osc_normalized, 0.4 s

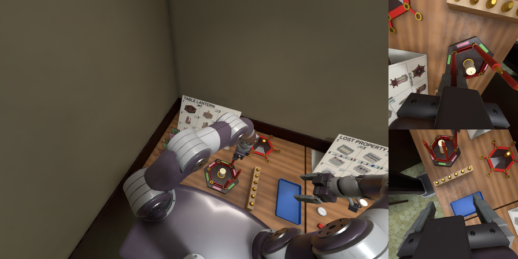R 358 -323 1132, 9 40 -91, 98 -21 0, 92. L 472 -38 984, 0 9 -100, -100 0 0, 15. Base. Camera 10 26 1816, 53 23 -81, 39 -92 0

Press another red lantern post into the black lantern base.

[0.001, -0.002, -0.001, 0.000, 0.000, 0.000, -0.96, 0.000, 0.001, -0.061, 0.000, 0.000, 0.000, 1.00, 0.000, 0.000, 0.000]
